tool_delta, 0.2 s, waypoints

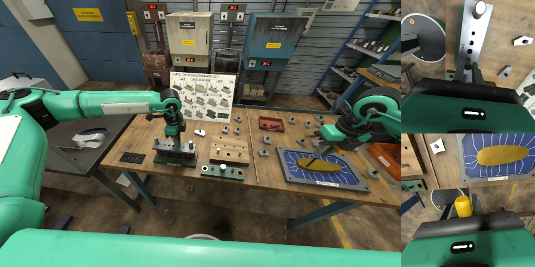R 430 395 281, -1 100 0, 100 1 -5, 19. L -107 467 405, -1 100 -1, 15 1 99, 19. Base. Head 3 46. Camera 610, 0 72 70, 100 0 0

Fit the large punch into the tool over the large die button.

R500500500500500500493 L500500505500500500481 B500500500 E500500
